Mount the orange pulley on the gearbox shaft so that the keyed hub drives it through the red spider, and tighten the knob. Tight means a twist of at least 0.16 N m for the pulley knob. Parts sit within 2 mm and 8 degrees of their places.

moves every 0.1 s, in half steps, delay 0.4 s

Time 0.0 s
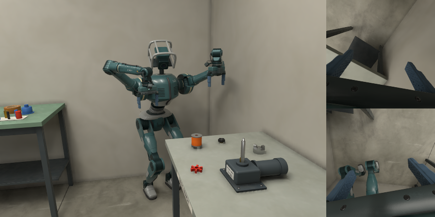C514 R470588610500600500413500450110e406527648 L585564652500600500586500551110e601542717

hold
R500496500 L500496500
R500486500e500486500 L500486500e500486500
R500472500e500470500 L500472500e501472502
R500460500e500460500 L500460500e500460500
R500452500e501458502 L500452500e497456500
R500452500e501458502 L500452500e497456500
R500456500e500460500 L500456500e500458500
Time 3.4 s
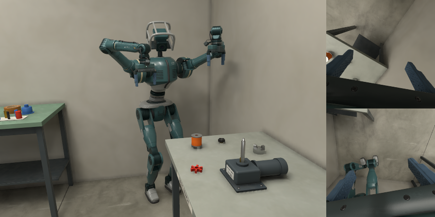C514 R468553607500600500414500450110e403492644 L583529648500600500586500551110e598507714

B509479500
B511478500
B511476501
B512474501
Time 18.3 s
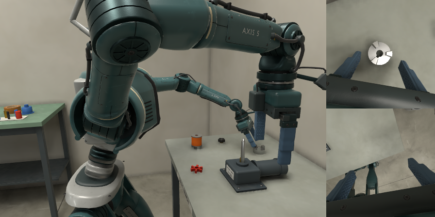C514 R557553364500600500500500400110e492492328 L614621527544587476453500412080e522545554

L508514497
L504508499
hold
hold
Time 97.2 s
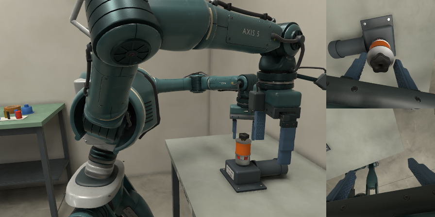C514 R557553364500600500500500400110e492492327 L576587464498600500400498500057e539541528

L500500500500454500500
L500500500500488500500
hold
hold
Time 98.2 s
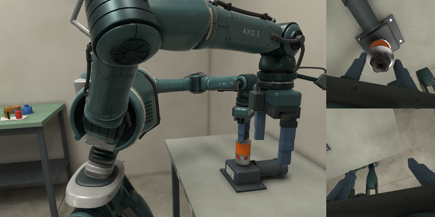C514 R557553364500600500500500400110e492492327 L576587464499600499445499417057e539542529

L500500500500500500494
hold
L500500500500500500494
hold
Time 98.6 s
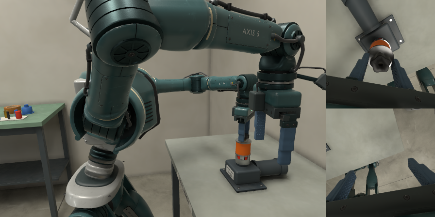C514 R557553364500600500500500400110e492492327 L576587464499600499445499417045e539542529

hold
hold
L500500500500500500494
hold
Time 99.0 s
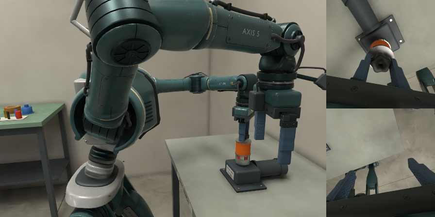C514 R557553364500600500500500400110e492492327 L576587464499600499445499417037e539542529

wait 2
L500500500500518500500
L500500500500550500500
L500500500500572500500
L500500500500580500500
L500500500500580500500
L500500500500580500500
L500500500500580500500
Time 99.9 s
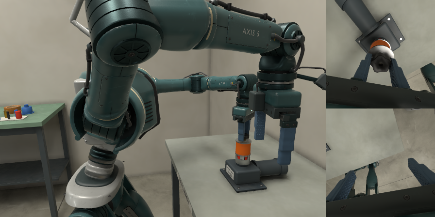C514 R557553364500600500500500400110e492492327 L576587464499600499427499432037e539541529

L500500500500580500500
L500500500500580500500
L500500500500580500500
L500500500500580500500
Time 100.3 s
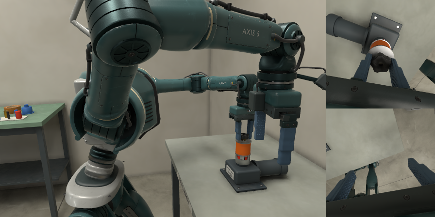C514 R557553364500600500500500400110e492492327 L576587464499600500401499486037e539541528

L500500500500580500500
L500500500500580500500
L500500500500580500500
L500500500500580500500
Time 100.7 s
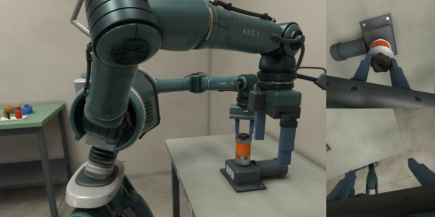C514 R557553364500600500500500400110e492492327 L576587464499600501410499544037e539541528

L500500500500578500500
L500500500500578500500
L500500500500580500500
L500500500500580500500
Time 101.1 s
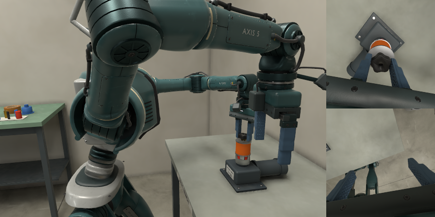C514 R557553364500600500500500400110e492492327 L576587464500600501451499587037e539541528

L500500500500580500500
L500500500500580500500
L500500500500562500500
L500500500500530500500
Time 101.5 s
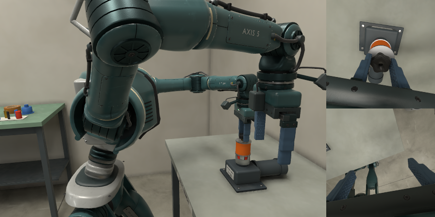C514 R557553364500600500500500400110e492492327 L576587464500600501508499600037e539541528

hold
hold
L500500500500500500520
hold
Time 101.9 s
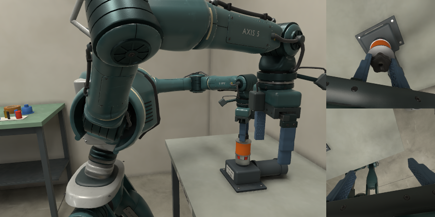C514 R557553364500600500500500400110e492492327 L576587464501600501554499584037e539541529

hold
hold
hold
hold
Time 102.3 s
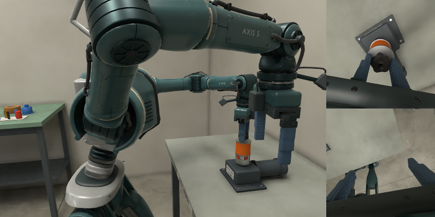C514 R557553364500600500500500400110e492492327 L576587464501600501555499583044e539541529

L500500500500474500500
L500500500500426500500
L500500500500392500500
L500500500500380500500
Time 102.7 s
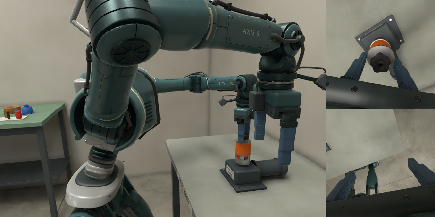C514 R557553364500600500500500400110e492492327 L576587464501600501555499583057e539541529

L498500501500380500500
L498500501500380500500
L500500500500380500500
L500500497500380500500
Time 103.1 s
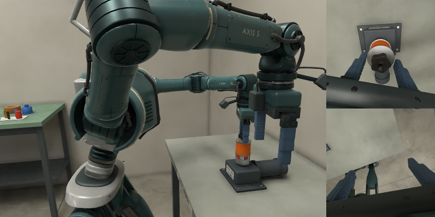C514 R557553364500600500500500400110e492492327 L576587464500600501489499599057e539541528

L499500498500380500500
L500500500500380500500
L501500502500380500500
L500500500500380500500
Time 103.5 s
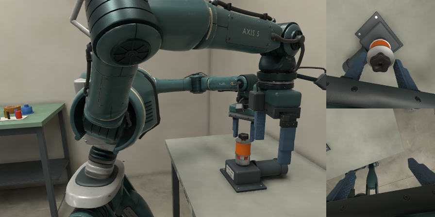C514 R557553364500600500500500400110e492492327 L576587464499600501415499553057e539542528

L500500500500380500500
L500500500500380500500
L500500500500408500500
L500500500500456500500
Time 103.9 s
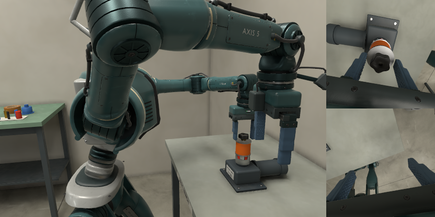C514 R557553364500600500500500400110e492492327 L576587464499600500406499467057e539542528

L500500500500488500500
hold
hold
hold
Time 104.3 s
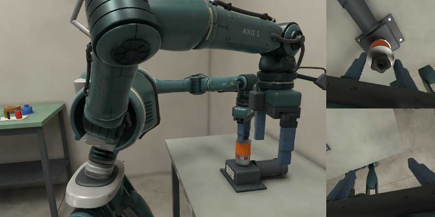C514 R557553364500600500500500400110e492492327 L576587464499600499444498417057e539543529

L500500500500500500494
hold
L500500500500500500494
hold
L500500500500500500494
hold
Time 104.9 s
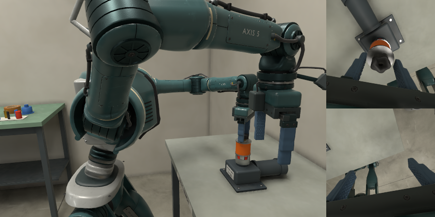C514 R557553364500600500500500400110e492492327 L576587464499600499445498417051e539543529

L500500500500500500494
hold
L500500500500500500494
hold
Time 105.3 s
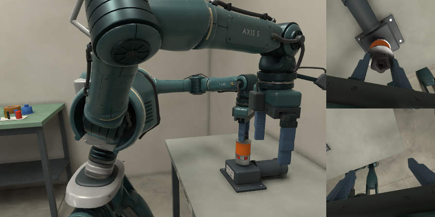C514 R557553364500600500500500400110e492492327 L576587464499600499445498417041e539543529

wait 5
L500500500500518500500
L500500500500550500500
L500500500500572500500
L500500500500580500500
L500500500500580500500
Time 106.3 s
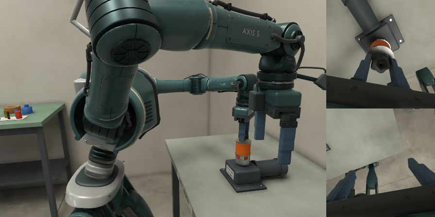C514 R557553364500600500500500400110e492492327 L576587464499600499444498417037e539543529

L500500500500580500500
L500500500500580500500
L500500500500580500500
L500500500500580500500
